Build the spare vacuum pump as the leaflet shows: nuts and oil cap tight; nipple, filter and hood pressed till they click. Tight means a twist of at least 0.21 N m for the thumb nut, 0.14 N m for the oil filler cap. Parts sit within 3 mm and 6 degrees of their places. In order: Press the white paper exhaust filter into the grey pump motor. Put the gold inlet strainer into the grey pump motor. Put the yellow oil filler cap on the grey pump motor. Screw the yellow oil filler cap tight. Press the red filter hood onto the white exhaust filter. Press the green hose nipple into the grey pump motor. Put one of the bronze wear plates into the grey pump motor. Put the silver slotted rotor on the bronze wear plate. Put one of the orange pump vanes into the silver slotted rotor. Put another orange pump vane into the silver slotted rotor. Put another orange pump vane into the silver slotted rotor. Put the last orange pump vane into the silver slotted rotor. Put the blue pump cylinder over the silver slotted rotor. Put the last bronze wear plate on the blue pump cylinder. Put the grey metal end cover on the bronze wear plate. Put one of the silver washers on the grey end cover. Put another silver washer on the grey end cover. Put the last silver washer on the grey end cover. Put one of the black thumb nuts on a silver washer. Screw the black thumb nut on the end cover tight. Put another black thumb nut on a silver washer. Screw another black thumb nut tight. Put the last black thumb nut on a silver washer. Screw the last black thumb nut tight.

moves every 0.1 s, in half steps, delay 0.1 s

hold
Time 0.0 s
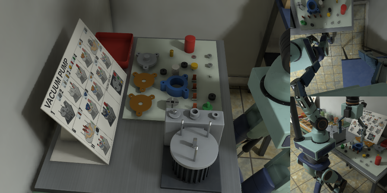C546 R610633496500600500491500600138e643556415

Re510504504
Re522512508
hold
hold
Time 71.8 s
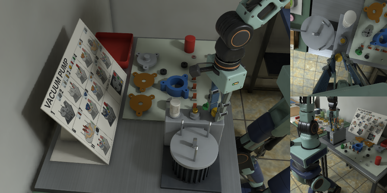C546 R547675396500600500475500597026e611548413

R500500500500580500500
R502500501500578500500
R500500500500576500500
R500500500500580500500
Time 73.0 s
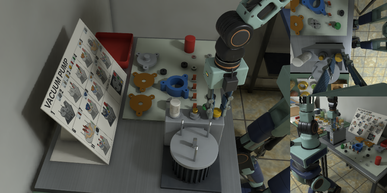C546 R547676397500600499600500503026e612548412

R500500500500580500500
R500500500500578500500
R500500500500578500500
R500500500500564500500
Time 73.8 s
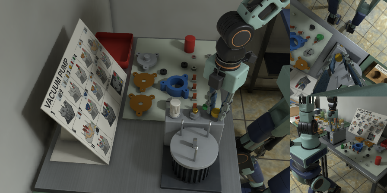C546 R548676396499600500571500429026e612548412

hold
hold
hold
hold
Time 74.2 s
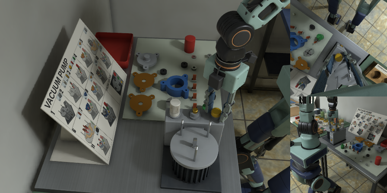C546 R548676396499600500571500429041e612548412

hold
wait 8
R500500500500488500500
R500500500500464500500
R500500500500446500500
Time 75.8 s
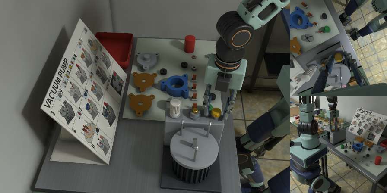C546 R547676396500600499598500481041e612548412

R500500500500440500500
R500500500500438500500
R500500500500438500500
R500500500500440500500
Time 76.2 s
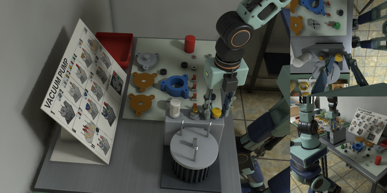C546 R547676396500600499598500521041e612548412

R500500500500440500500
R500500500500438500500
R500500500500438500500
R500500500500440500500
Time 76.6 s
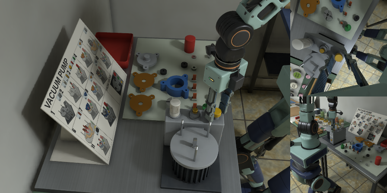C546 R547676396500600499574500567041e612548413

R500500500500440500500
R500500500500438500500
R500500500500438500500
R500500500500438500500
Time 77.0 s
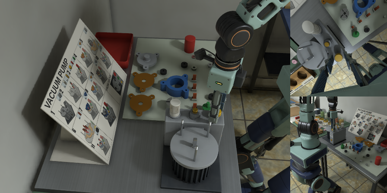C546 R547676396500600499536500593041e612548413

R500500500500440500500
R500500500500440500500
R500500500500438500500
R500500500500438500500
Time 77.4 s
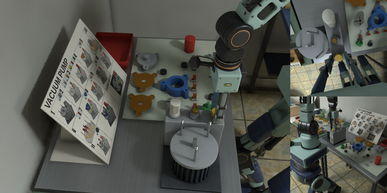C546 R547676396501600500491501600041e611548413

R500500500500440500500
R499500502500440500500
R499500502500438500500
R500500500500438500500
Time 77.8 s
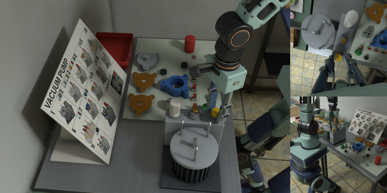C546 R547676396501600500447501585041e611548413

R500500500500450500500
R500500500500476500500
hold
hold
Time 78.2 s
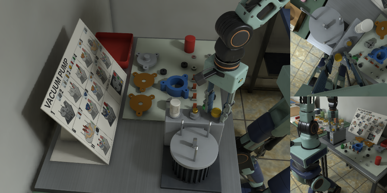C546 R547676396501600500429501571041e611548413

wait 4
R498500499500500500460
hold
hold
hold
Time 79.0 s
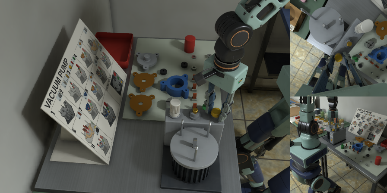C546 R547676396501600500429501571027e611548413

hold
hold
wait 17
R500500500500516500500
R500500500500546500500
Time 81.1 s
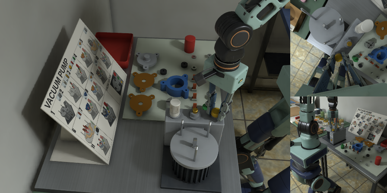C546 R547676396501600500433501574026e611548413

R500500500500570500500
R502500501500578500500
R502500501500578500500
R502500501500578500500
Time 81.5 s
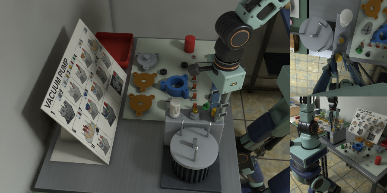C546 R547676396501600500482501598026e611548413

R502500501500578500500
R500500500500578500500
R500500500500578500500
R500500500500578500500
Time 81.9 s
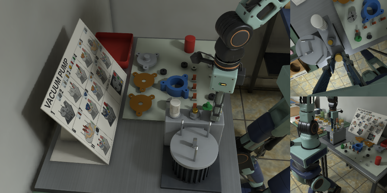C546 R547676396500600499541501591026e611548413

R500500500500578500500
R500500500500578500500
R500500500500580500500
R500500500500580500500
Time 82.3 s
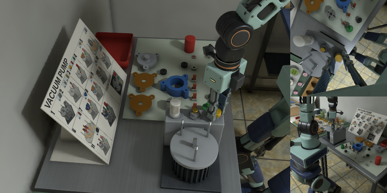C546 R547676396500600499585501553026e612548413

R500500500500578500500
R500500500500580500500
R500500500500580500500
R500500500500578500500
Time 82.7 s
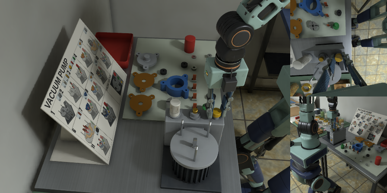C546 R547676397499600499600501503026e612548412

R500500500500580500500
R500500500500578500500
R500500500500578500500
R500500500500564500500
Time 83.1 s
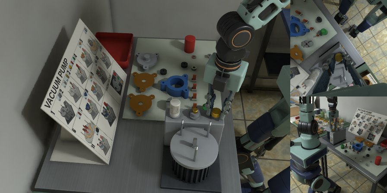C546 R548676396499600500580501440026e612548412

R500500500500534500500
hold
hold
R500500500500500500515
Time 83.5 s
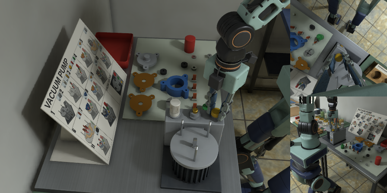C546 R548676396499600500571501429026e612548412

hold
hold
hold
hold
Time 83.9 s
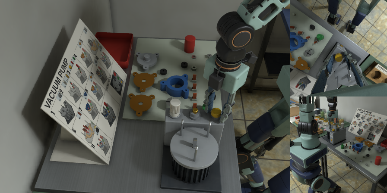C546 R548676396499600500570501429041e612548412

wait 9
R500500500500488500500
R500500500500464500500
R500500500500446500500
R500500500500440500500
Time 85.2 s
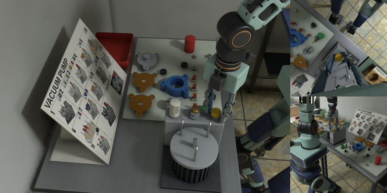C546 R548676396499600500582501443041e612548412

R498500499500438500500
R498500499500438500500
R500500500500440500500
R500500500500440500500
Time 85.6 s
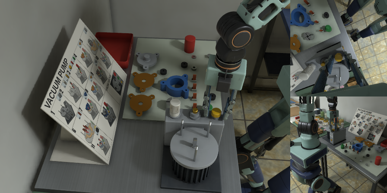C546 R547676396499600500599501486041e612548412

R500500500500440500500
R500500500500440500500
R500500500500440500500
R500500500500438500500
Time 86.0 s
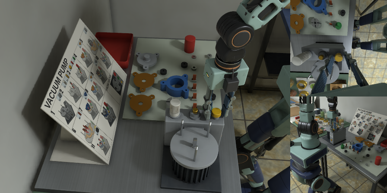C546 R547676396499600499595501532041e612548413

R500500500500440500500
R500500500500440500500
R500500500500438500500
R500500500500438500500
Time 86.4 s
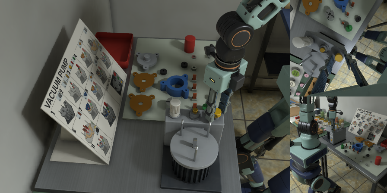C546 R547676396500600499570501571041e612548413

R500500500500440500500
R502500501500440500500
R502500501500440500500
R500500500500440500500
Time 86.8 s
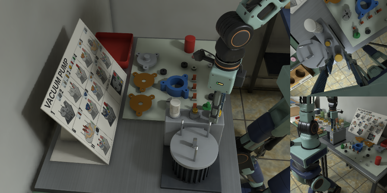C546 R547676396500600499537501593041e612548413

R498500499500440500500
R498500499500438500500
R500500500500438500500
R500500500500440500500
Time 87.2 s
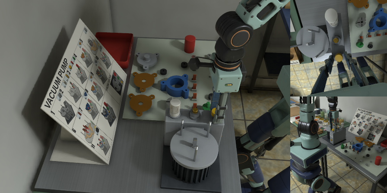C546 R547676396501600499485501599041e611548413

R500500500500438500500
R500500500500438500500
R500500500500440500500
R500500500500452500500
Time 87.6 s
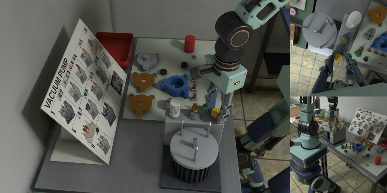C546 R547676396501600499442501582041e611548413

R500500500500474500500
hold
hold
hold
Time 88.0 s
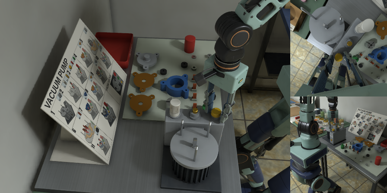C546 R547676396501600500429501571041e611548414

R499500502
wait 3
R500500500500500500460
hold
hold
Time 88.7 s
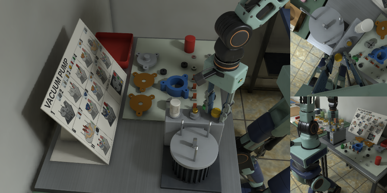C546 R547676396501600500429501571028e611548414

hold
hold
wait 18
R500500500500516500500
R500500500500546500500
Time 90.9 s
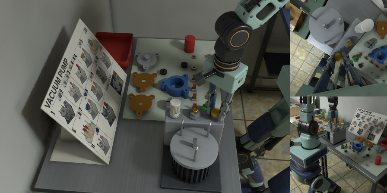C546 R547676396501600500430501572026e611548414

R500500500500570500500
R500500500500580500500
R500500500500578500500
R500500500500578500500
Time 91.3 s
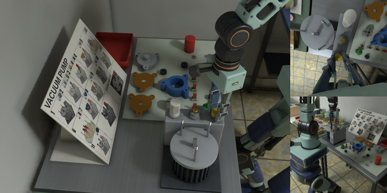C546 R547676396501600499468501595026e611548413

R500500500500578500500
R500500500500578500500
R500500500500578500500
R500500500500578500500
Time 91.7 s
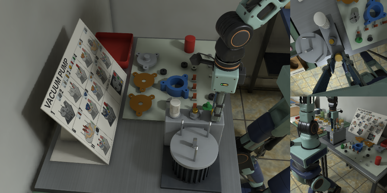C546 R547676396500600499527501596026e611548413

R500500500500578500500
R500500500500580500500
R500500500500578500500
R500500500500578500500
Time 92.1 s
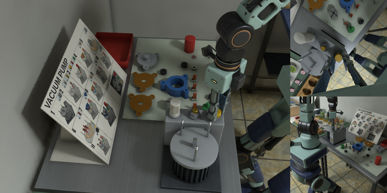C546 R547676396499600499581501558026e612548413

R498500499500578500500
R498500499500580500500
R500500500500578500500
R500500500500578500500
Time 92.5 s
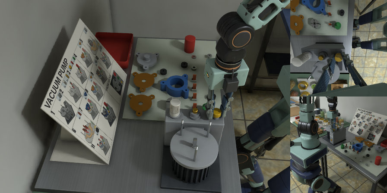C546 R547676396499600500600501503026e612548412

R500500500500578500500
R500500500500578500500
R500500500500578500500
R500500500498564499500
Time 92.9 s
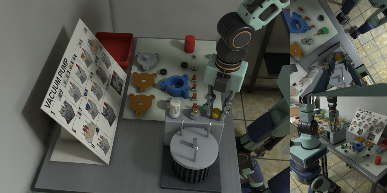C546 R547676396499600500584501446026e612548412

R500500500500534500500
hold
hold
R500500500500500500515
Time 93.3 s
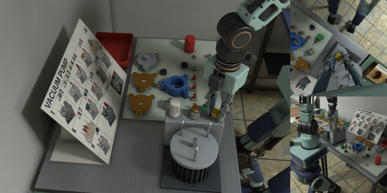C546 R547676396499600500570501429026e612548412

hold
hold
hold
hold
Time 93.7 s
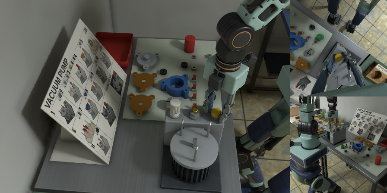C546 R547676396499600500570501429041e612548412

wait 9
R500500500500488500500
R500500500500464500500
R500500500500446500500
R500500500500438500500
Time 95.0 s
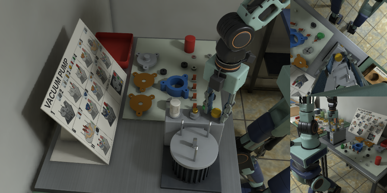C546 R547676396499600500582501442041e612548412

R500500500500438500500
R500500500500440500500
R500500500500440500500
R500500500500440500500
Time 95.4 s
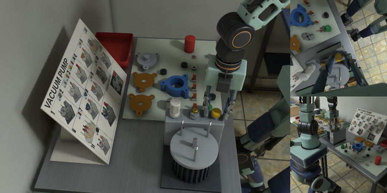C546 R547676396499600500599501485041e612548412

R500500500500438500500
R500500500500438500500
R500500500500440500500
R499500502500440500500
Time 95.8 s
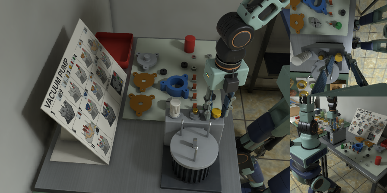C546 R547676396499600499595501531041e612548413

R499500502500438500500
R500500500500438500500
R501500498500440500500
R502500501500440500500
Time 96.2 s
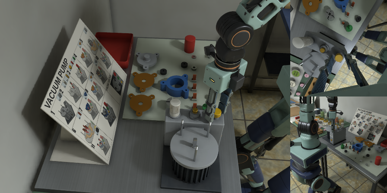C546 R547676396500600499570501571041e611548413

R502500501500440500500
R500500500500438500500
R500500500500438500500
R500500500500440500500
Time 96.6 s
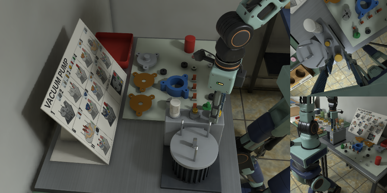C546 R547676396500600499531501595041e611548413

R500500500500440500500
R500500500500440500500
R500500500500440500500
R500500500500438500500
